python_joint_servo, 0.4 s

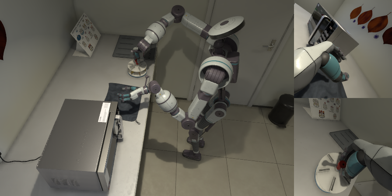R joints 120 17 -111 95 74 -94 127, 729 8 141, 1 0 -100, 64 -77 0, 27, tips 17 31 153, 35 78 154, 10 79 155. L joints 22 12 16 131 -19 -69 101, 647 482 191, 97 0 -26, 0 -100 0, 56, tips 21 -20 153, 34 -96 154, 9 -96 154. Torso joints 538. Base. Camera 40 1543 1439, 24 -64 -73, -93 -37 2
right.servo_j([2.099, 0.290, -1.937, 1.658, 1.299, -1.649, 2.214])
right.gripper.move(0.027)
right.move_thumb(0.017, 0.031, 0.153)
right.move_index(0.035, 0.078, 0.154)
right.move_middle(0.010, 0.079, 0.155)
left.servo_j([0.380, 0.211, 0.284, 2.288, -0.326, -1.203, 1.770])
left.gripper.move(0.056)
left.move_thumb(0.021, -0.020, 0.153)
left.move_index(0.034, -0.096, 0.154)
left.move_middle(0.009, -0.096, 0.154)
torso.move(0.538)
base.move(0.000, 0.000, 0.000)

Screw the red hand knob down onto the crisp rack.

right.servo_j([2.093, 0.273, -1.933, 1.632, 1.325, -1.683, 2.254])
right.gripper.move(0.012)
right.move_thumb(0.025, 0.063, 0.144)
right.move_index(0.032, 0.063, 0.149)
right.move_middle(0.008, 0.061, 0.148)
left.servo_j([0.378, 0.212, 0.284, 2.287, -0.324, -1.202, 1.770])
left.move_thumb(0.022, -0.020, 0.153)
left.move_index(0.034, -0.097, 0.154)
